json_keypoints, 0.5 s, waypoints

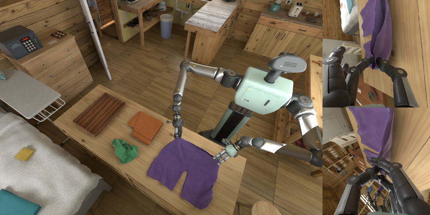R 541 -394 202, 59 42 -69, -75 -1 -66, 0, tips 0 0 141, 23 -7 142, 0 14 151, -23 -8 141. L 540 -59 204, 60 -44 -67, -68 16 -72, 0, tips 0 8 145, 23 -78 145, 0 -9 148, -23 -78 145. Base. Camera 1087 -245 1312, -52 -30 -80, -52 86 2
{"right": {"points": [469.7, -444.6, 284.6, 548.4, -393.9, 208.9, 533.4, -394.0, 195.8], "thumb": [0.0, 0.2, 141.2], "index": [23.0, -6.9, 141.7], "middle": [0.0, 13.9, 150.7], "ring": [-23.0, -7.9, 141.5]}, "left": {"points": [468.3, -5.3, 283.9, 533.3, -57.1, 196.8, 546.9, -60.2, 211.1], "thumb": [0.0, 7.7, 145.3], "index": [23.0, -77.6, 144.8], "middle": [0.0, -9.0, 148.3], "ring": [-23.0, -77.5, 145.0]}, "base": [0.0, 0.0, 0.000]}

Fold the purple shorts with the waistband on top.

{"right": {"points": [412.1, -450.0, 241.8, 482.2, -399.2, 158.1, 465.8, -399.4, 146.6], "thumb": [0.0, 13.2, 133.0], "index": [23.0, -7.1, 141.7], "middle": [0.0, -11.0, 140.1], "ring": [-23.0, -8.8, 140.9]}, "left": {"points": [404.1, 1.3, 228.2, 461.3, -52.8, 137.1, 474.8, -58.0, 150.9], "thumb": [0.0, -15.5, 132.0], "index": [23.0, -78.2, 144.8], "middle": [0.0, 28.4, 124.6], "ring": [-23.0, -77.6, 145.0]}, "base": [0.1, 0.4, 0.000]}
